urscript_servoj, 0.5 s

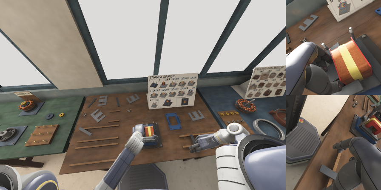R joints -62 -54 72 88 87 -89 -115, 206 -387 853, -2 0 -100, -2 100 0, 96, tips 15 -12 123, 24 105 124, 7 106 126, -10 40 66, -21 39 59. L joints 10 -14 -52 102 -29 -59 49, 337 -37 853, 0 -19 -98, -100 1 0, 22, tips 15 -21 124, 15 -73 125, 6 -43 74, -10 -40 66, -21 -40 59. Torso joints 680. Base. Camera 108 -10 1541, 65 -7 -76, -10 -99 0
servoj([-1.0811, -0.9465, 1.2483, 1.5305, 1.5190, -1.5607, -2.0053]) # right
rq_move(0) # right
set_thumb([0.015, -0.012, 0.123]) # right
set_index([0.024, 0.105, 0.124]) # right
set_middle([0.007, 0.106, 0.126]) # right
set_ring([-0.010, 0.040, 0.066]) # right
set_little([-0.021, 0.039, 0.059]) # right
servoj([0.1689, -0.2412, -0.9045, 1.7833, -0.5098, -1.0334, 0.8480]) # left
rq_move(198) # left
set_thumb([0.015, -0.021, 0.124]) # left
set_index([0.015, -0.073, 0.125]) # left
set_middle([0.006, -0.043, 0.074]) # left
set_ring([-0.010, -0.040, 0.066]) # left
set_little([-0.021, -0.040, 0.059]) # left
set_torso([0.680])
set_base([0.000, 0.000, 0.0000])

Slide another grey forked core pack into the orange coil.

set_index([0.024, 0.106, 0.124]) # right
set_ring([-0.010, 0.040, 0.065]) # right
servoj([0.1678, -0.2444, -0.9029, 1.7824, -0.5144, -1.0277, 0.8491]) # left
rq_move(164) # left
set_thumb([0.014, -0.010, 0.124]) # left
set_index([0.015, -0.077, 0.125]) # left
set_ring([-0.010, -0.040, 0.065]) # left
set_base([0.000, 0.000, -0.0001])
